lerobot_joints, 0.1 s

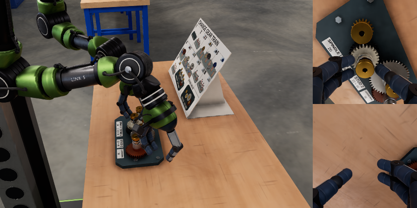R joints 15 -17 121 -19 -69 -150, 391 -340 163, 0 0 -100, -72 69 0, 38, tips 0 -28 145, 12 27 146, -12 27 146. L joints -50 -13 105 -13 -54 -160, 331 -46 87, 0 0 -100, 83 -55 0, 31, tips 0 24 146, 12 -24 147, -12 -23 147. Torso joints 845. Base. Camera 327 -951 698, 8 84 -53, 99 -10 -2
{"right_j1.pos": 15.1, "right_j2.pos": -17.0, "right_j3.pos": 121.5, "right_j4.pos": -19.1, "right_j5.pos": -69.0, "right_j6.pos": -150.3, "right_grip.pos": 30, "right_thumb_x.pos": 0.0, "right_thumb_y.pos": -28.1, "right_thumb_z.pos": 145.2, "right_index_x.pos": 11.5, "right_index_y.pos": 26.9, "right_index_z.pos": 146.2, "right_middle_x.pos": -11.5, "right_middle_y.pos": 26.7, "right_middle_z.pos": 146.5, "left_j1.pos": -49.8, "left_j2.pos": -12.9, "left_j3.pos": 105.4, "left_j4.pos": -12.6, "left_j5.pos": -54.3, "left_j6.pos": -160.0, "left_grip.pos": 24, "left_thumb_x.pos": 0.0, "left_thumb_y.pos": 24.4, "left_thumb_z.pos": 145.5, "left_index_x.pos": 11.5, "left_index_y.pos": -23.6, "left_index_z.pos": 146.7, "left_middle_x.pos": -11.5, "left_middle_y.pos": -23.4, "left_middle_z.pos": 146.6, "t1.pos": 844.9, "forward.pos": 0.0, "left.pos": 0.0, "turn_left.pos": 0.0}

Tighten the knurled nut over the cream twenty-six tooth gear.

{"right_j1.pos": 15.2, "right_j2.pos": -17.0, "right_j3.pos": 121.5, "right_j4.pos": -19.1, "right_j5.pos": -69.0, "right_j6.pos": -150.3, "right_grip.pos": 30, "right_thumb_x.pos": 0.0, "right_thumb_y.pos": -27.9, "right_thumb_z.pos": 145.2, "right_index_x.pos": 11.5, "right_index_y.pos": 26.2, "right_index_z.pos": 146.1, "right_middle_x.pos": -11.5, "right_middle_y.pos": 26.5, "right_middle_z.pos": 146.4, "left_j1.pos": -54.9, "left_j2.pos": -10.5, "left_j3.pos": 103.4, "left_j4.pos": -30.5, "left_j5.pos": -66.0, "left_j6.pos": -127.9, "left_grip.pos": 25, "left_thumb_x.pos": 0.0, "left_thumb_y.pos": 24.7, "left_thumb_z.pos": 145.6, "left_index_x.pos": 11.5, "left_index_y.pos": -23.7, "left_index_z.pos": 147.0, "left_middle_x.pos": -11.5, "left_middle_y.pos": -23.7, "left_middle_z.pos": 146.6, "t1.pos": 844.9, "forward.pos": 0.0, "left.pos": 0.0, "turn_left.pos": 0.0}
